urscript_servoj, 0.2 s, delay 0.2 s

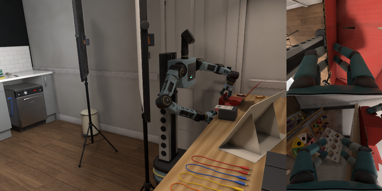R joints -8 51 -46 111 133 -17 -111, 336 -49 746, 38 87 -31, 12 28 95, 35, tips 19 -26 131, 19 26 131, -19 25 131, -19 -26 131. L joints 64 56 -75 116 -91 100 56, 347 205 855, -31 2 -95, 95 -7 -31, 0, tips 18 3 130, 19 -9 131, -19 -8 130, -19 4 129. Torso joints 656. Base. Camera 742 -1769 1392, -52 82 -25, 85 53 -4
servoj([-0.1359, 0.8947, -0.8046, 1.9293, 2.3280, -0.2956, -1.9395]) # right
rq_move(175) # right
set_thumb([0.019, -0.026, 0.131]) # right
set_index([0.019, 0.026, 0.131]) # right
set_middle([-0.019, 0.025, 0.131]) # right
set_ring([-0.019, -0.026, 0.131]) # right
servoj([1.1162, 0.9693, -1.3112, 2.0252, -1.5852, 1.7492, 0.9722]) # left
rq_move(255) # left
set_thumb([0.018, 0.003, 0.130]) # left
set_index([0.019, -0.009, 0.131]) # left
set_middle([-0.019, -0.008, 0.130]) # left
set_ring([-0.019, 0.004, 0.129]) # left
set_torso([0.656])
set_base([0.000, 0.000, 0.0000])

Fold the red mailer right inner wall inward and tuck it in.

servoj([-0.1114, 0.9463, -0.8297, 1.9983, 2.3148, -0.2507, -1.8843]) # right
rq_move(176) # right
set_middle([-0.019, 0.026, 0.131]) # right
servoj([1.1069, 1.0155, -1.3091, 2.1108, -1.6456, 1.7006, 1.0023]) # left
set_thumb([0.018, -0.020, 0.114]) # left
set_index([0.019, 0.029, 0.103]) # left
set_middle([-0.019, 0.028, 0.103]) # left
set_ring([-0.019, -0.028, 0.104]) # left
set_base([0.000, 0.000, 0.0002])
